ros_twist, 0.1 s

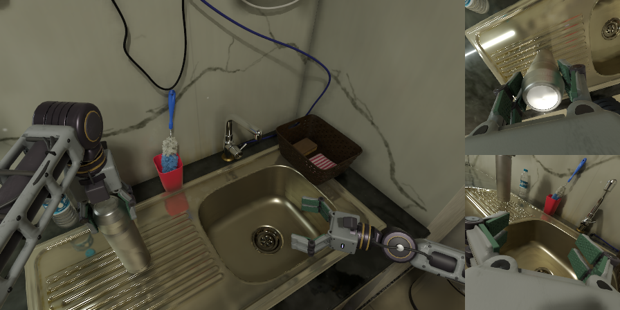R 510 291 102, 14 98 -16, 99 -14 1, 112. L 337 687 234, -1 0 -100, 65 -76 0, 65. Camera 56 362 737, 71 17 -69, 24 -97 1

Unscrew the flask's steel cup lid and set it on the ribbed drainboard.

right_twist: {linear: {x: 0.000, y: 0.000, z: 0.000}, angular: {x: 0.00, y: 0.00, z: 0.00}}
right_gripper: {position: 0.112}
left_twist: {linear: {x: 0.000, y: -0.002, z: 0.027}, angular: {x: 0.00, y: 0.00, z: 0.00}}
left_gripper: {position: 0.052}
